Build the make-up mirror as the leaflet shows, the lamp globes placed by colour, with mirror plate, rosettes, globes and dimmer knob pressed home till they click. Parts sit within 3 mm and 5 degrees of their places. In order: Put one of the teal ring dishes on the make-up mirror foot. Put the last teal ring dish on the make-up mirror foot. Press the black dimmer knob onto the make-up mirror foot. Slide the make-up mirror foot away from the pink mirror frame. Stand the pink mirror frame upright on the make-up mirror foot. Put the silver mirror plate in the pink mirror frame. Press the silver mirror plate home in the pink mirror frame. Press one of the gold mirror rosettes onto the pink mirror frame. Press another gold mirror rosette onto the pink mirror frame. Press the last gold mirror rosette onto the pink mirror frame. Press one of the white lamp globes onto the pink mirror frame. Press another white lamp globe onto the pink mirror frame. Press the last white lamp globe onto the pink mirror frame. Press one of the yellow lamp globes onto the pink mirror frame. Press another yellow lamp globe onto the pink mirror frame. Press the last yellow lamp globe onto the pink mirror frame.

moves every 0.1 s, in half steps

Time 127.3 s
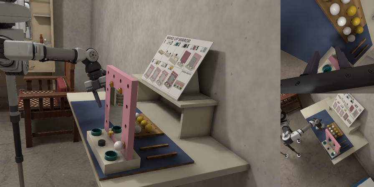C517 R467591511535592484593464498042e368530468

R577526580471462532500
R582526576472460533500
R576532568474462532500
R566538551479468528500
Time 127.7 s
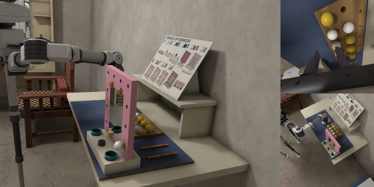C517 R483598526519594473595489529042e399531484

R548538531486476521500
R530534513491484512500
R516524501495492506500
hold
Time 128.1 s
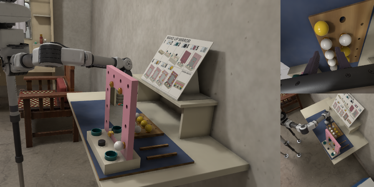C517 R489604529513594468592500538042e410535494

hold
hold
R498520501
R498540501
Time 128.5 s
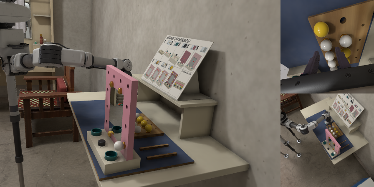C517 R489605529513594468592500538042e410535494

R498546501
R497536500500500500483
R498520501
hold
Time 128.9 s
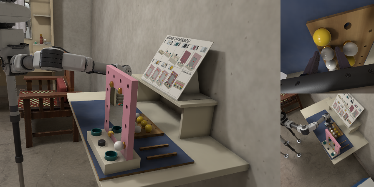C517 R488613529513594468592500538035e411539493

hold
hold
hold
R500496500
R500478500502500499500
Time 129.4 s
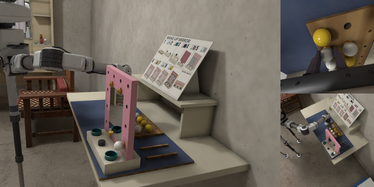C517 R488612529513594468592500538033e411539493

R499456498504504495500
R492440493513516480500
R484438482523530468500
R469448466531538462500
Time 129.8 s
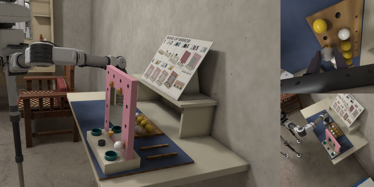C517 R486600526525594477595480523033e403534487

R458460454536540461500
R447474442538538461500
R440484433542538463500e357544413
R436490425545536466500
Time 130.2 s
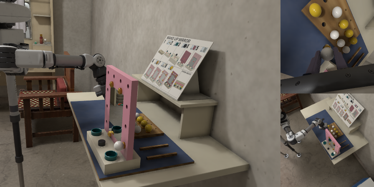C517 R474595514547588493587453486033e377537469

R434494419548534467500
R434498412547530470500
R434500405550528473500
R442504406554526475500
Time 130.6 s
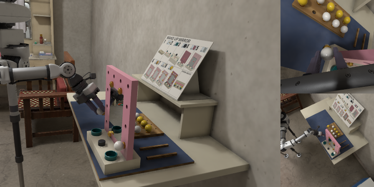C517 R460594495565575510569447450033e341555460

R453506410556524475500
R468508421559522478500
R484508432561522482500
R502510449561520484500
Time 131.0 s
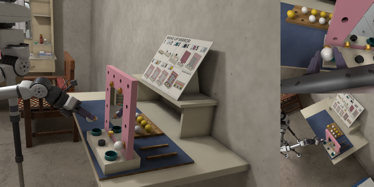C517 R454595479579555527551466421033e320578465

R512510463560516487500
R524510482554510489500
R529510496547508492500
R529510506532506496500
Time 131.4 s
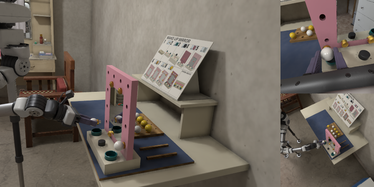C517 R459598476585537538543495410033e322594469

R523508508518502497500
R515504506509500498500
hold
hold
hold
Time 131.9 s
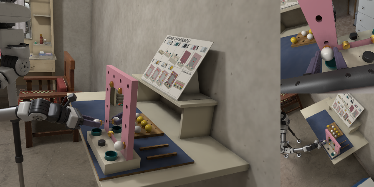C517 R462598477585534540542500409033e325598470

R508498504
R515496506
R518496507
R515498506
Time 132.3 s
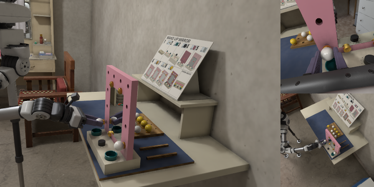C517 R464598478585534540543500410033e327597469

R515500506
R516502508
R512502506
R508500504
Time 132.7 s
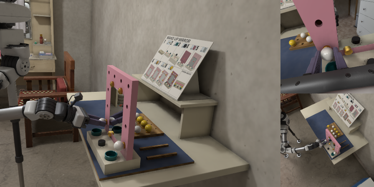C517 R467598479585534540542500409033e329596468

hold
hold
R500500500
R497500500
hold
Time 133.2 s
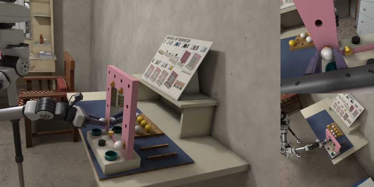C517 R467598479585534540542500409033e330596468

R498500501
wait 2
R498500501500500500515
R498500501500500500509
hold
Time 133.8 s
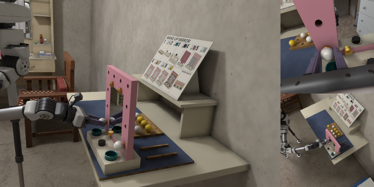C517 R467598479585534540542500409033e329596469

R500500500
hold
hold
R491498494497500500500
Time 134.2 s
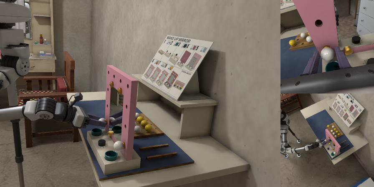C517 R467598479585534540542500409042e329596469

R473494488496500501500
R458488481485500506500
R451486484465498514500
R455484496448496521500
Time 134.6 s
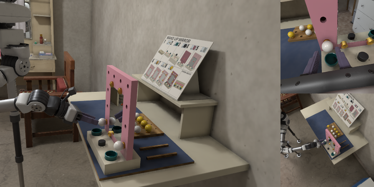C517 R458596476582546533543487411042e323590467

R462482516440494527500
R476480541437490530500
R494478565439484528500
R515478584442478529500
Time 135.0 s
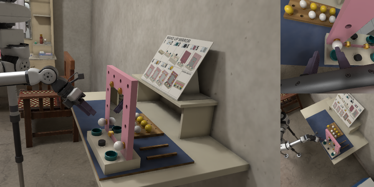C517 R455591486568572513556460428042e324561461

R535482596445472526500
R550486600450468523500
R560488600454466519500
R568492601458464521500
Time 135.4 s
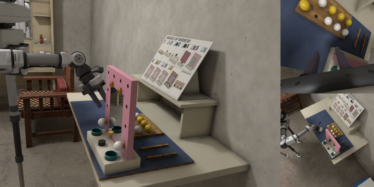C517 R466588507553585498577450460042e352538462

R576502598458462524500
R580512590457458530500
R584520579458456531500e664502579
R586526568461456534500e653522587
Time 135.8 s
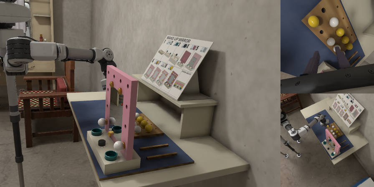C517 R483591525536592485593464501042e387530476

R586538558463456538500e642524603
R580538547466458538500
R564542535472464533500
R547540520482472526500
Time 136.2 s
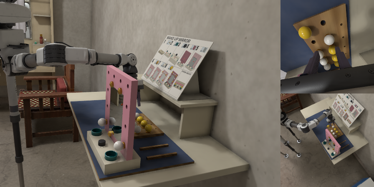C517 R497598533519594472595490530042e413535498

R529536506488482517500
R516526498494490509500
R506512498
hold
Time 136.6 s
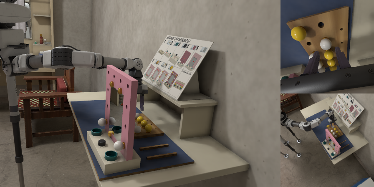C517 R502604534513594469592500539042e418538504

hold
R500522500
R500542500
R500548500
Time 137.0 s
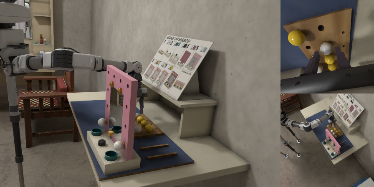C517 R502608534513594469592500539042e419541504

R499536498500500500483
R497520500
hold
hold
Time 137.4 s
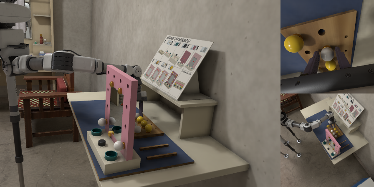C517 R501613534513594469592500539037e419543503

hold
hold
R500496500
R500478500499500498500
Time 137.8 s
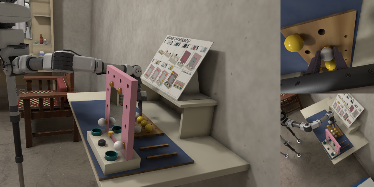C517 R501613534513594469592500539033e419543503

R499454498502504496500
R488428491512512483490
R472414479520520470500
R448416464527526462500
